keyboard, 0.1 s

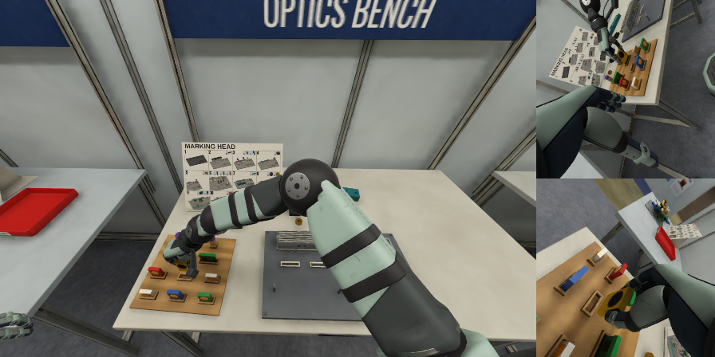R -255 570 278, 0 100 1, -99 0 12, 20, tips 13 16 104, 13 59 105, 5 38 53, -8 36 47. L -521 490 64, 1 100 0, -66 0 -75, 81, tips 13 10 103, 18 -89 104, 3 -89 105, -11 -90 102. Base. Head -13 40. Camera 671, 0 65 76, 100 0 0

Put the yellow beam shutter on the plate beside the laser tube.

R> d24 r6 w5 e3 x15
